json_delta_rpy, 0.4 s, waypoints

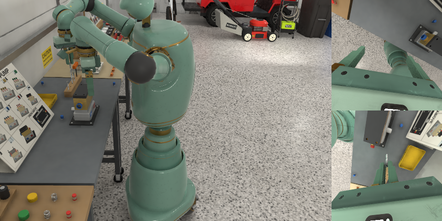R 438 -78 1100, 0 1 -100, 94 35 0, 9. L 350 271 1122, 0 0 -100, 5 -100 0, 110. Base. Camera 331 1276 1567, -24 -84 -49, -97 25 4

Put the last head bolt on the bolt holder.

{"right": {"position": {"x": 19.5, "y": -146.9, "z": -36.0}, "rotation": {"roll": -0.3, "pitch": 0.0, "yaw": -23.0}, "grip": 0.00}, "left": {"position": {"x": 0.1, "y": 0.2, "z": -0.1}, "rotation": {"roll": 0.1, "pitch": 0.0, "yaw": 0.0}}, "base": {"forward": -0.1, "left": -0.1, "turn_left": 0.0}}
